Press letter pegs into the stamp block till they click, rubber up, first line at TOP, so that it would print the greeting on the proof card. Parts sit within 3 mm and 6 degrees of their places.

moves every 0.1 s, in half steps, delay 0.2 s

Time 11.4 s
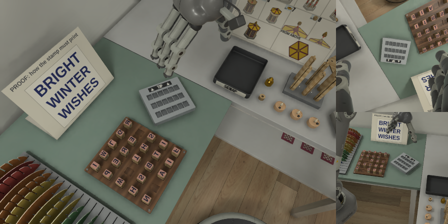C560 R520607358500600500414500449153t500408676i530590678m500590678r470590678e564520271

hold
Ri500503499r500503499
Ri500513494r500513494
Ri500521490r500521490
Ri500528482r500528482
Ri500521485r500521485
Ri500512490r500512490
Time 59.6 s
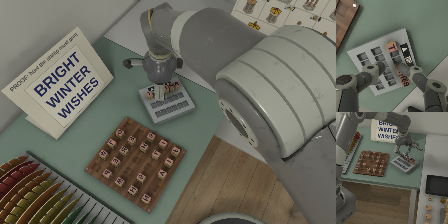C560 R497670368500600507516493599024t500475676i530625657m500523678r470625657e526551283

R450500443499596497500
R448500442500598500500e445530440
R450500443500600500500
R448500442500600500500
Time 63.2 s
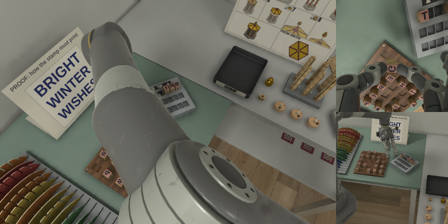C560 R480666348507600502596493528017t500479675i530597676m500519677r470596676e509557263

R546500556500400500500m500485495
R544498557500398500500
R545498555499400502500
R545498555499404502500
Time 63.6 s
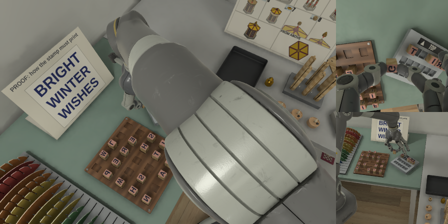C560 R489666361504600506548493587017t500479675i530594676m500519677r470594676e520551275

R543500554500404500500t500508497m500486494e550492553
R540502550500408500500e547498549
R531506537500430500500m500486495
R521506526501456503500
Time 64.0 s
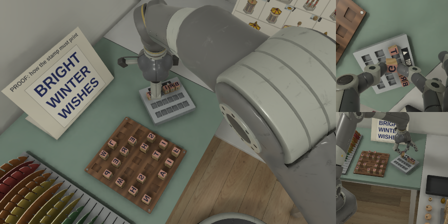C560 R499666372499600506477494597017t500479675i530594676m500519677r470594676e531549288

R510508511502480501500
R503508504t500509497m500485494
hold
hold
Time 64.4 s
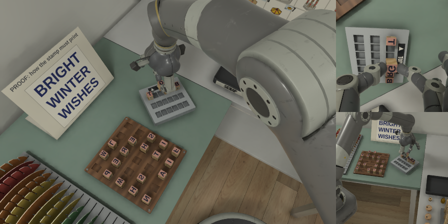C560 R501668376497600506457493590017t500479675i530594676m500519677r470594676e535550292

hold
R501508498
R499518497
R500524500
R499524502500498500500
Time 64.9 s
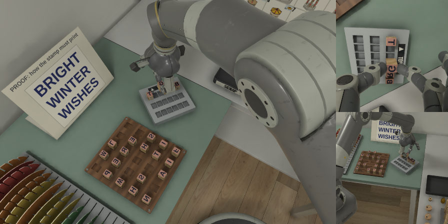C560 R501669375497600506458493590017t500479675i530594676m500519677r470594676e534550292

R500518500
R500514500
R500510500
R500510500
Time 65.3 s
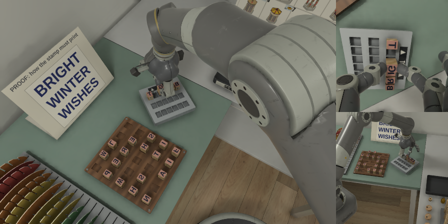C560 R501674376497600506457493590017t500479675i530594676m500519677r470594676e534553293

R501508498
R501508498
hold
hold
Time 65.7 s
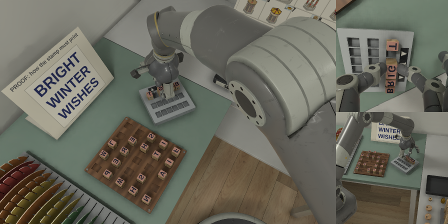C560 R501676376497600507457493590017t500479675i530594676m500519677r470594676e534553294

hold
Rt500505498m500492497
R500500500t500499500m500499500
R500496500t500498500m500501500
R500488500t500497500m500502500
R500476500t500497500m500503500
R499468502t500498500
